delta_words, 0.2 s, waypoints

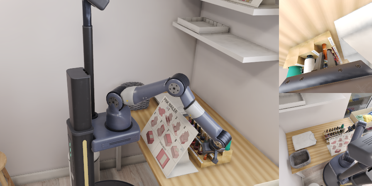R 413 951 1238, -9 82 56, -99 0 -16, 14. Base. Camera 1034, 2 44 90, 100 -4 0

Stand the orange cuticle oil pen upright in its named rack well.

R down 4 close 4 B500500500
